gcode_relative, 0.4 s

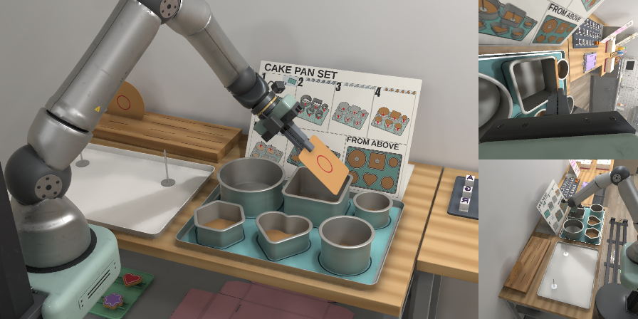R 516 -369 1010, -1 -74 -67, -1 -67 74, 0. Base. Camera -776 -733 1736, 81 33 -49, 36 -93 -3

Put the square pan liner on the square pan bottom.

G91 G1 X-2.8 Y1.1 Z-6.2 A-0.5 B0.2 C0.0 S0.2
